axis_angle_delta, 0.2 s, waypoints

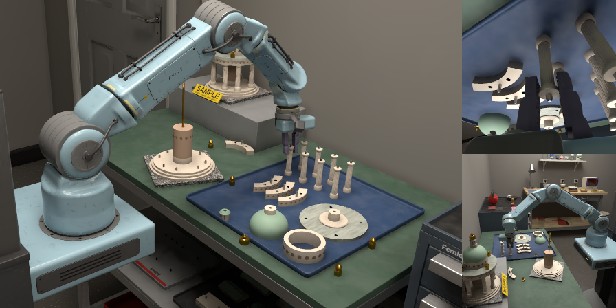R 676 -23 82, -4 -17 -98, 97 -26 0, 17. Camera -429 -1001 729, 61 67 -42, 75 -66 5

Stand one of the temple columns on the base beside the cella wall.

position: -0.3 0.4 2.2; rotation: 0.43 0.90 0.03 0.1; gripper: 0.0
